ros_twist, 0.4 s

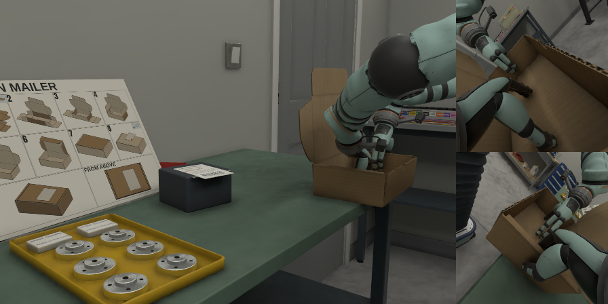R 500 -112 34, 1 -5 -100, -7 100 -5, 4, tips 13 31 102, 15 47 103, 4 48 102. L 489 37 13, 1 -3 -100, -15 99 -3, 81, tips 13 9 102, 18 -88 105, 4 -87 105. Base. Camera 68 985 276, 65 -74 -18, -75 -66 0

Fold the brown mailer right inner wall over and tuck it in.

right_twist: {linear: {x: 0.001, y: 0.002, z: -0.008}, angular: {x: -0.40, y: -0.02, z: 0.00}}
right_gripper: {position: 0.000}
right_thumb: {thumb_x: -0.001, thumb_y: 0.002, thumb_z: 0.001}
right_index: {index_x: 0.001, index_y: -0.005, index_z: -0.002}
right_middle: {middle_x: 0.000, middle_y: -0.004, middle_z: -0.003}
left_twist: {linear: {x: -0.001, y: 0.002, z: 0.000}, angular: {x: 0.00, y: 0.00, z: 0.00}}
left_gripper: {position: 0.068}
left_thumb: {thumb_x: 0.000, thumb_y: 0.000, thumb_z: 0.000}
left_index: {index_x: 0.000, index_y: 0.000, index_z: 0.000}
left_middle: {middle_x: 0.000, middle_y: -0.004, middle_z: 0.003}
cmd_vel: {linear: {x: 0.000, y: 0.000}, angular: {z: 0.000}}
